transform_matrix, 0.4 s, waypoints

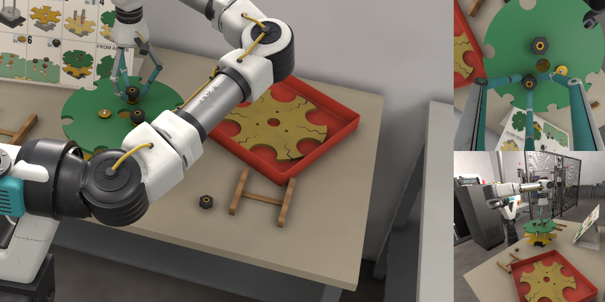R 525 -102 204, 0 0 -100, -13 99 0, 40, tips 0 -26 199, 23 13 199, -23 14 199. Base. Camera -632 -438 1140, 73 6 -68, 14 -99 7
matrix: -0.992 -0.130 0.002 0.525 -0.130 0.992 0.004 -0.102 -0.002 0.004 -1.000 0.204; gripper: 0.040; thumb: 0.000 -0.026 0.199; index: 0.023 0.013 0.199; middle: -0.023 0.014 0.199
base: 0.000 0.000 0.000

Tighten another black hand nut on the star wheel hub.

matrix: -0.350 -0.937 0.003 0.525 -0.937 0.350 0.010 -0.102 -0.010 0.001 -1.000 0.204; gripper: 0.043; thumb: 0.000 -0.027 0.199; index: 0.024 0.013 0.199; middle: -0.024 0.014 0.199
